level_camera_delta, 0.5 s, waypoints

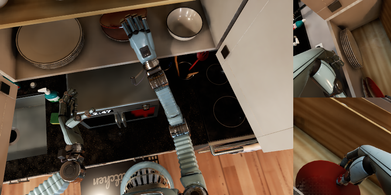R -71 697 524, -34 35 87, -26 -93 27, 0, tips 16 81 125, 25 97 128, 6 95 128, -12 94 122, -28 99 107. L -238 749 234, 64 -16 76, 70 -31 -65, 108, tips 16 -23 126, 25 -155 127, 6 -155 127, -11 -156 122, -28 -156 103. Camera 1310, 0 95 31, 100 0 0

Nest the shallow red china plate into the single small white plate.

R499535503481503499500t500511495i498489495m500497499r500498500l501499499 L500500500
